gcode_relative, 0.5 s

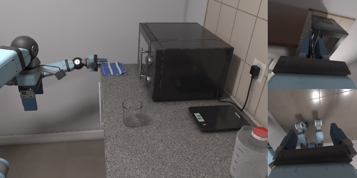R 573 -139 186, 0 0 -100, 0 -100 0, 94. L 834 590 2, 100 0 0, 0 0 100, 21. Camera 788 -878 617, 14 87 -48, 99 -14 3

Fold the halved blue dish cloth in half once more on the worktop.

T2 G91 G1 X0.0 Y-0.1 Z0.1 A0.0 B0.0 C0.0 S15.0
